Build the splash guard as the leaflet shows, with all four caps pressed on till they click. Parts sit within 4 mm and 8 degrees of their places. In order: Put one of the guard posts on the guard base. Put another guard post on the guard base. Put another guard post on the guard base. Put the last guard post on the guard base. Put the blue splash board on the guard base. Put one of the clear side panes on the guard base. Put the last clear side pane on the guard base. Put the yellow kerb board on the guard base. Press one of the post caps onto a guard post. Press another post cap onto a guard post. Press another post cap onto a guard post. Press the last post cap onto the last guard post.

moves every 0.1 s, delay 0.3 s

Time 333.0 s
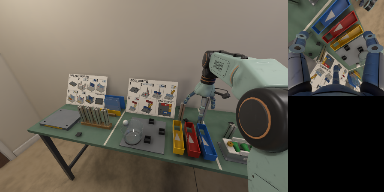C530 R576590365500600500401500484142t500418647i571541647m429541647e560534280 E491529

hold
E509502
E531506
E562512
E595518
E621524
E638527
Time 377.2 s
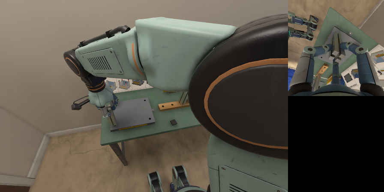C548 R462605315501600501478500598025t500483644i519510646m479511645e529520265 E488548

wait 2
R500500499501501500500
R500500498502501500500
R500500498t500507497i476493488m524493489
R501501498
R501502499
R500502500
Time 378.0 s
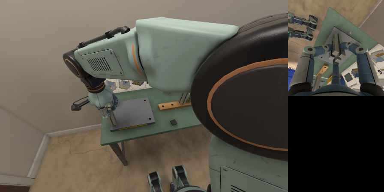C548 R462605314501600502479498598025t500483644i519510646m479511645e530519265 E488548

R499503500
R500503500
R500503500
R500502500
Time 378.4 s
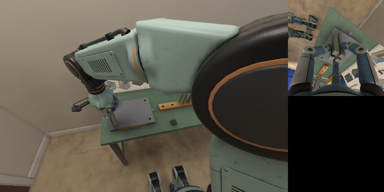C548 R462606314501600502479498598026t500483644i519510646m479511645e529519265 E488548

R500501500t500506497i475493487m525494488
hold
hold
R500502500i475494487m524494488
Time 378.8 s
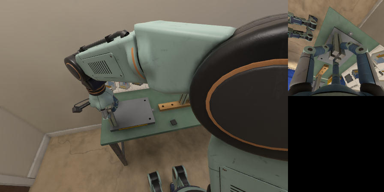C548 R462608314501600502479498598026t500482644i519510646m479511645e529519265 E488548

R500505501m524494489
R500506501
R500506500
R500505499
R500504500t500505498
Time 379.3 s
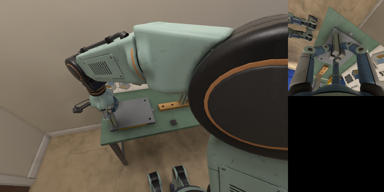C548 R462609314501600502479498598026t500483644i519510646m479511645e529520265 E488548

R500502500
R500501500
hold
R500501500m524495489
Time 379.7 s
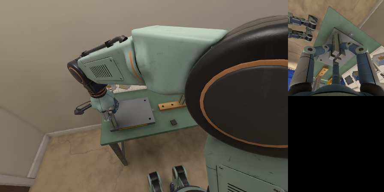C548 R462611314501600502479498598026t500482644i519510646m479511645e528520265 E488548

Ri475494487
hold
Rt500504498i480495491m519496492
Rt500501500i493498498m507499498
Rt500499500i501500500m499500500
Rt500497500i502502500m497502500
R500502500t500495500i504503500m496503500
Rt500485502i511507500m490507501
Ri510507500m492506501
Ri506505500m495503500
Rt500496501i502502500
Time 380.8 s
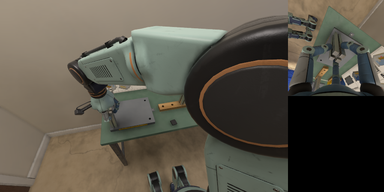C548 R462612314501600502479498598035t500478644i523512646m475514646e528520266 E488548

hold
hold
hold
R500491500500501500500
R500481500m500500501
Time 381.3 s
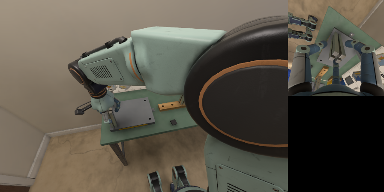C548 R462612314501600502479498598054t500465647i531518646m469518646e528520266 E488548

R500472501499500500500
R501467502498500501500
R506471504
R513478506
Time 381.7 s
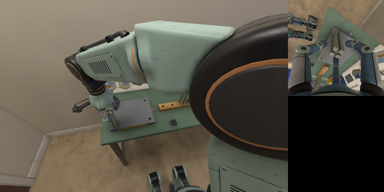C548 R462604314501600502479498598055t500465647i531518646m469518647e530519265 E488548

R523488510499501500500
R532496513
R536500514
R537500514
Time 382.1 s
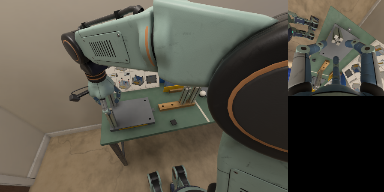C548 R468594317500600500480500598055t500465647i531518646m469518647e534517263 E488548

R536500514
R534500515
R533499515
R534499515
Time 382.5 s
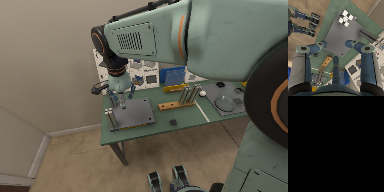C548 R484594323499600500480500598055t500465647i531518646m469518647e541515260 E488548

R535500514
R535501513
R535500513
R535499514
